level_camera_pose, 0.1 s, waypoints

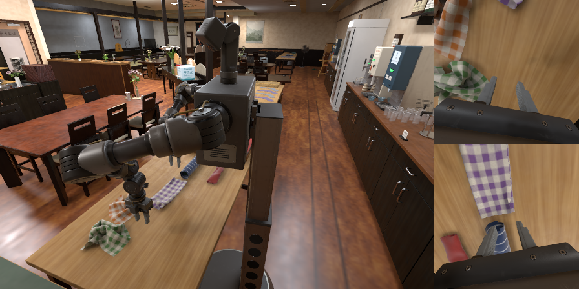R -260 727 1155, -1 100 0, -94 -1 33, 41. L -338 754 727, 0 100 0, 95 0 -32, 42. Base. Camera 841, 0 45 89, 100 0 0
R435682539499600500406499533041 L416688432500600500595500468042 B500500500

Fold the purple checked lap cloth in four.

R438682542500600500407500536041 L416688432500600500594500467042 B500500517
